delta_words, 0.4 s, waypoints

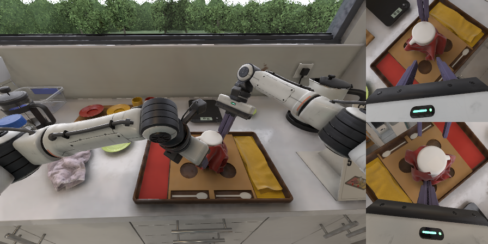R 146 413 402, -31 90 -31, -71 0 71, 2. L 38 379 286, 30 88 36, 78 -1 -63, 64. Base. Head -3 39. Camera 468, 0 63 78, 100 0 0

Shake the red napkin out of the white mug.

R right 1 down 4 away 2 tipaway 1 close 2 L right 20 up 5 tipnear 1 ccw 11 tipleft 1 B500500500
